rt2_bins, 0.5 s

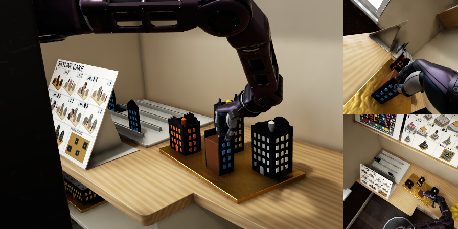R 119 -561 119, 26 1 -97, 96 8 26, 1, tips 13 30 104, 21 44 105, 5 43 105, -8 35 50, -18 34 45. Base. Camera -662 -53 486, 86 -40 -31, -44 -89 -8

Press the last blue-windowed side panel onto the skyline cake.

0 131 128 128 128 128 128 255 128 128 128 128 128 128 128 128 128 128 128 128 128 128 128 128 128 128
